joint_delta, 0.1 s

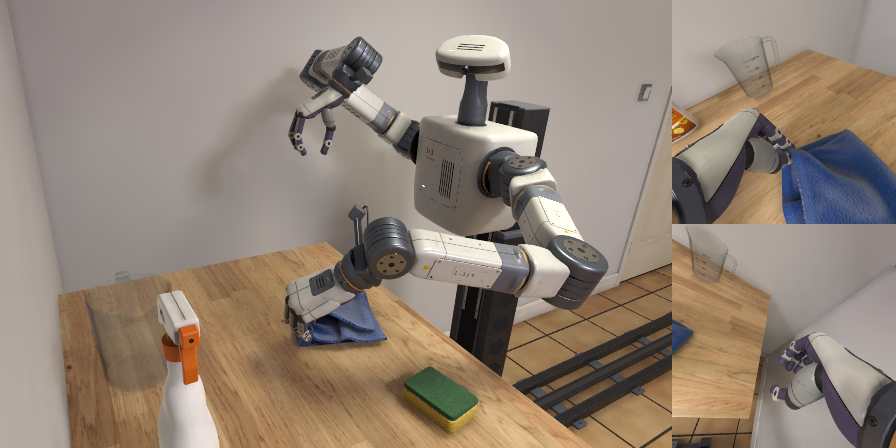R joints 125 18 -86 99 -92 101 -89, 490 -7 267, 0 0 -100, 97 -23 0, 32, tips 15 23 125, 21 70 125, 4 70 125, -13 71 122, -28 73 109. L joints 70 60 -59 81 95 -62 12, 638 320 51, -8 -41 -91, -98 19 0, 0, tips 16 -37 126, 23 -50 126, 4 -50 126, -13 -47 122, -28 -49 110. Torso joints 627. Camera 915 981 521, -41 -83 -38, -90 43 4

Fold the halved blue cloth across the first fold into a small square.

R500500500500500500500501t500500500i500500500m500500500r500500500l500500500 L501481498477495502493500t501477491i497512495m500507497r500499500l500500500
